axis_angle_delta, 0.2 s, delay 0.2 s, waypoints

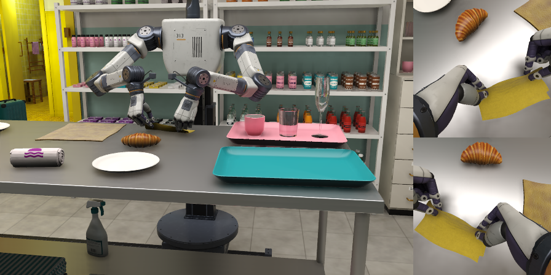R 508 -90 926, -34 43 -83, 86 -22 -46, 0, tips 16 32 124, 18 47 124, 6 45 62, -10 43 55, -22 42 51. L 540 38 925, -51 -23 -83, -86 22 46, 0, tips 16 -40 124, 17 -53 126, 6 -45 63, -10 -43 56, -22 -42 51. Base. Camera 2134 417 1288, -96 -16 -24, -17 99 -1

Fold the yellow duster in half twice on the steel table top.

right position: 1.9 -0.5 -0.6; rotation: 0.28 0.96 0.02 12.2; thumb: 0.1 1.6 -0.5; index: 0.3 -1.7 -0.8; middle: 0.0 -0.1 0.1; ring: 0.0 0.0 0.0; little: 0.0 0.0 0.0
left position: 1.7 -0.5 -0.6; rotation: 0.28 0.96 0.00 12.1; gripper: 0.1; thumb: 0.3 -3.5 -1.9; index: 0.8 3.8 -2.3; middle: 0.0 0.1 0.1; ring: 0.0 0.1 0.1; little: 0.1 0.0 0.0
base: 0.0 -0.1 0.0
